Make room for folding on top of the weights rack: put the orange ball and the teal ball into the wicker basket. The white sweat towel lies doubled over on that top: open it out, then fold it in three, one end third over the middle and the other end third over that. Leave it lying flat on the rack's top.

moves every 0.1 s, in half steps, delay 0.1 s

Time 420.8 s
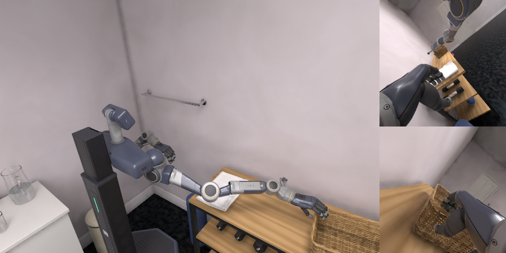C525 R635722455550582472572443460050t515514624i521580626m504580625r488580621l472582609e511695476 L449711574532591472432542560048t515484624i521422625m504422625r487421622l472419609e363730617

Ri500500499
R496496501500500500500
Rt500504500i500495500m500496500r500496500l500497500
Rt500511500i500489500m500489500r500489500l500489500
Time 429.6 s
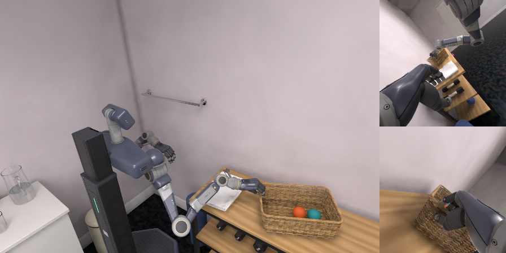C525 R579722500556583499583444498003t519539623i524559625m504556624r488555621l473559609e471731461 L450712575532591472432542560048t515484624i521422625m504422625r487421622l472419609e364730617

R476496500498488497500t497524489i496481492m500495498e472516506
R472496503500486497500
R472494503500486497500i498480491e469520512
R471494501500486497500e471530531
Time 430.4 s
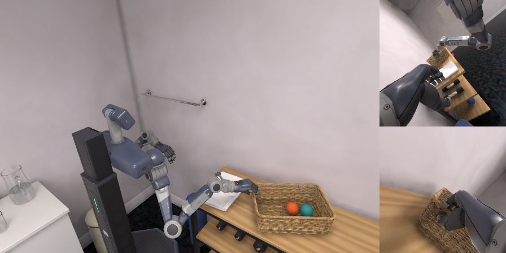C525 R568722500556583508582444513003t516539623i519559625m504556624r488554620l473559609e459741470 L450711575532591472432542560048t515484624i521422625m504422625r487421622l472419609e364730618

R472496503500490497500e477518536
R471496504500490497500t497524489i498482492m500497498
R471498504499490496500i493484494
R474498502499490496500i494483493
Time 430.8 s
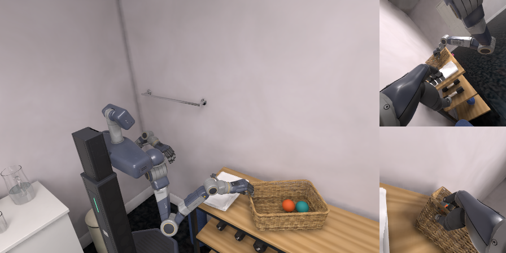C525 R563722501555583512581444517003t519538623i524558625m504555624r488554620l473559609e455744476 L450711575532591472432542560048t515484624i521422625m504422625r487421622l472419609e364730617

R476498500500490497500i498480491
R478498501499492498500
R481498501499494498500i496482492
R487498502500494497500e495508521
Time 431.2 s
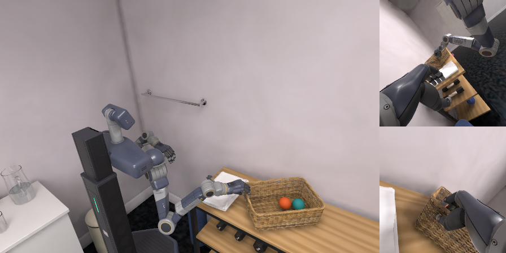C525 R558722501554583515580444522003t519538623i526558625m504556624r488554621l473559609e452745480 L450711574532591472432542560048t515484624i521422625m504422625r487421622l472419609e364730617

R493498500t494524489i494481492r500498499
Ri498480491
hold
hold
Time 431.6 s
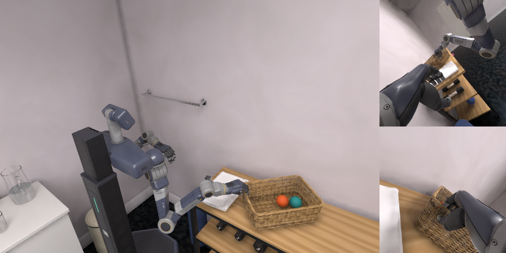C525 R557722501554583516579444523004t517539623i524558625m504556624r487555621l473559609e452746482 L450711575532591472432542560048t515484624i521422625m504422625r487421622l472419609e364730618

Ri496482492r501497499
R497496502t497512496i497491497m500498499r500499500 Lm500501500r500501500l500501500
Rt499500500i499500500m500501500r499500500
Rt500499500i501501500m500502500r500502500l500502500
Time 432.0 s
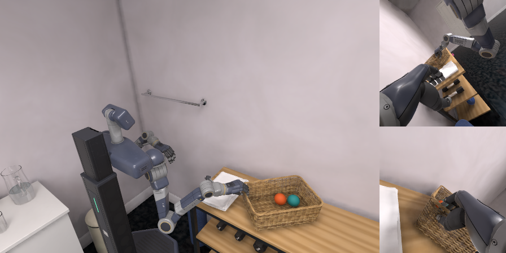C525 R557722501554583516579444523005t518538623i524559625m504556624r487555621l473559609e452746482 L450711575532591472432542560047t515485624i521422625m504422625r487421622l472419609e364730618

Rt500498500i501502500m500503500r500503500l500503500
Rt500497500i501503500m500504500r500504500l500505500
Rt499491500i500507500m500508501r500509500l500509500
Rt498481500i498516500m500516501r500514500l500512501
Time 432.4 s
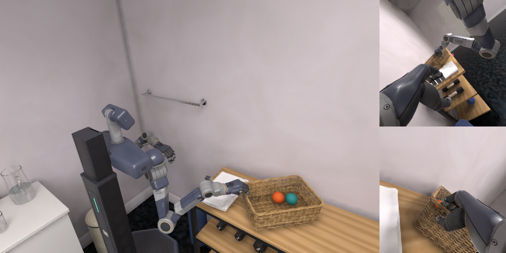C525 R557722502555582516579443523015t517533624i525564625m504562624r487560621l473565609e452746482 L449711575532591472432543560047t515485624i521422625m504422625r487422622l472420609e364730618

Rt498479501i498517500m500515501r501518501l499515501
Ri497512500m500514501l500512500
Rm500508500r500510500l500509499
Rl500505499
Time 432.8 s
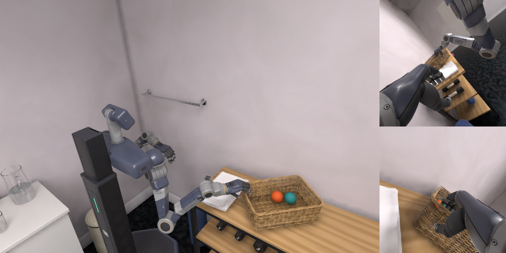C525 R557722502555582516579443523051t515513624i522580626m504579626r488577622l472580610e452746482 L449711575532591472432543560047t515485624i521422625m504422625r487422622l472420609e364730618

Rl500503500
hold
Rr500501500
R497494500 Lt500502500i500498500m500497500r500497500l500497500
R497482500498500501500
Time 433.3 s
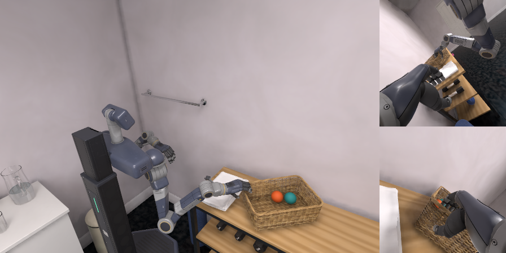C525 R557721502555582516579443523054t515512624i522581626m504581625r487582621l472584609e452746482 L449711575532591472432543560048t515485624i521421625m504422625r487421622l472419609e364730618

R499470498498502504500e531490485 Lt500505500i500496500m500495500r500495500l500496500
R498458497499504506500e544486483 Ll500497500
R496450498499502508500t500498500i499503500m500503500r500503500l500503500e560480477 Lt500505500i500495500m500495500r500495500l500495500
R496444498497500512500e574470473
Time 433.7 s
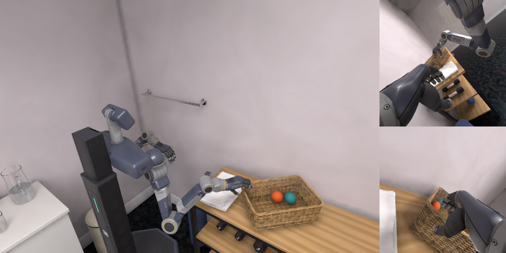C525 R557712501550585514582448523056t515511625i521582626m504583625r487583621l472586609e461743478 L449712575532591472432543560059t515491624i521416625m504416625r487415622l472412609e364730618

R493438500496500515500t500495500i500505500m500505500r500505500l501503500 Lt500505500i500495500m500495500r500495500l500496499
R488438501496498515500i500504500l501501500 Li500496500
R483438500495496516500t500493500i500507500m500507500r500507500l500506499 Lt500506500i500495500m500495500r500495500l500496499
R479440498495494516500r500505500 Lt500504500
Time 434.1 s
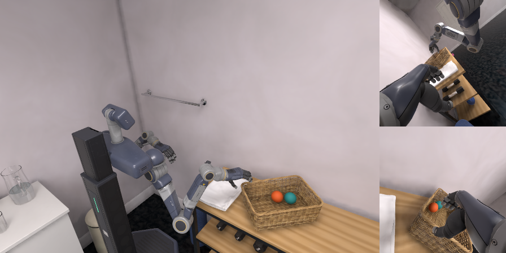C525 R554699501539591511587459527069t515505625i521589626m504589625r487590621l472591609e478732469 L450711575532591472432542560071t515496624i521410625m504410625r487410622l472408608e364730617

R472442498495494516500t500493500i500507500m500507500r500507500l500505498 Lt500505500i500495500m500495500r500495500l501496499
R467444499496494515500t500494500i500505500m500505500r500505500l500505498
R466450500495494514500t500493500i500506500m500506500r500506500l500506498 Lt500505500i500495500m500495500r500495500l500496498
R468458501497494512500
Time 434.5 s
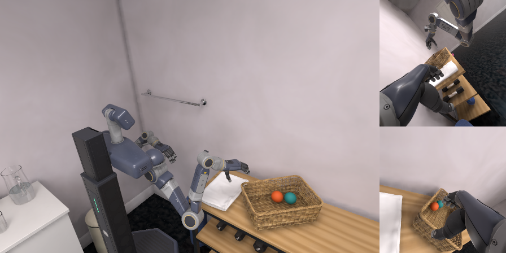C525 R547688501529595509590470532085t515497625i521597626m503597625r487597622l472598606e490719463 L450711575532591472432543560081t515502624i521405625m504405625r487404622l473406607e364730617

R474468502497496510500t500496500i500504500m500504500r500504500l500503499 Lt500505500i500495500m500495500r500495500l499494497
R481478501497496507500t500498500i500502500e515470487
R488486501
hold
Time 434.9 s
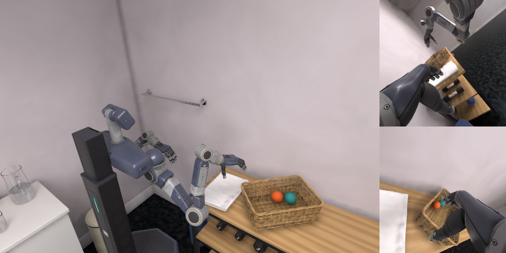C525 R543684501524597509590474534090t515494625i521600626m503599625r487600622l472600605e494712460 L450711575532591472432542560089t515506624i521401625m504401625r487400622l473404606e364730617

hold
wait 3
R497500500
hold
R497500500
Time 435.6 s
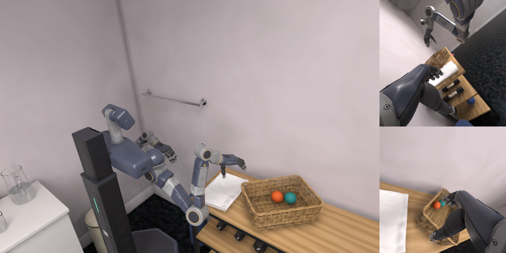C525 R544684501524597509590474534090t515494625i521600626m503599625r487600622l472600605e494712460 L450711575532591472432542560089t515506624i521401625m504401625r487400622l473404606e364730617

hold
hold
hold
hold
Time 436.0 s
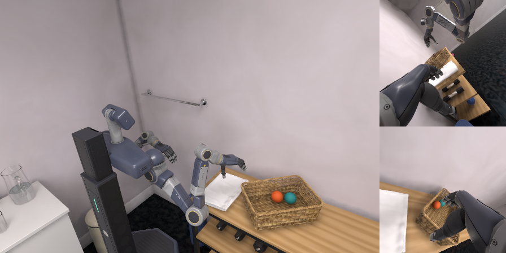C525 R544684501524597509590474534090t515494625i521600626m503599625r487600622l472600605e494712460 L450711575532591472432542560089t515506624i521401625m504401625r487400622l473404606e364730617

hold
hold
hold
hold
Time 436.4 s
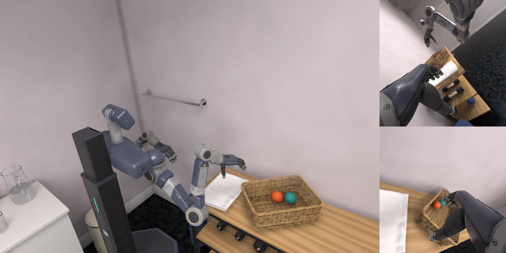C525 R544684501524597509590474534090t515494625i521600626m503599625r487600622l472600605e494712460 L450711575532591472432542560089t515506624i521401625m504401625r487400622l473404606e364730617

done
